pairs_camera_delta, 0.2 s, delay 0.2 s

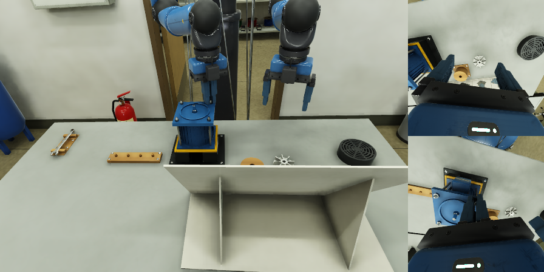R 17 -112 713, 6 78 63, 94 -25 22, 9. L 223 -94 661, 6 78 63, 92 20 -33, 94. Camera 525, -6 -78 -63

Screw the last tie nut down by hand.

R: position x=+3 y=-1 z=+0 rotation rx=+1.3 ry=+16.6 rz=+13.5 | L: position x=+0 y=+0 z=+0
